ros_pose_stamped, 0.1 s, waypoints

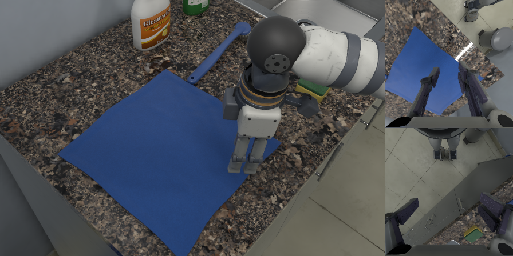R 278 39 1087, 0 0 -100, 0 100 0, 120. L 311 413 1036, 2 2 -100, -100 8 -2, 42. Camera -62 544 1578, 61 -7 -79, -5 -100 5
right_pose: {position: {x: 0.2782, y: 0.0392, z: 1.0868}, orientation: {x: 0.000, y: 1.000, z: 0.000, w: 0.000}}
right_gripper: {position: 0.1199}
left_pose: {position: {x: 0.3109, y: 0.4130, z: 1.0362}, orientation: {x: -0.680, y: 0.733, z: 0.001, w: 0.016}}
left_gripper: {position: 0.0417}

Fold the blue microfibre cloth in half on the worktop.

right_pose: {position: {x: 0.2785, y: 0.0392, z: 1.0869}, orientation: {x: 0.000, y: 1.000, z: 0.000, w: 0.000}}
right_gripper: {position: 0.1200}
left_pose: {position: {x: 0.3113, y: 0.4230, z: 0.9862}, orientation: {x: -0.882, y: 0.470, z: -0.009, w: 0.026}}
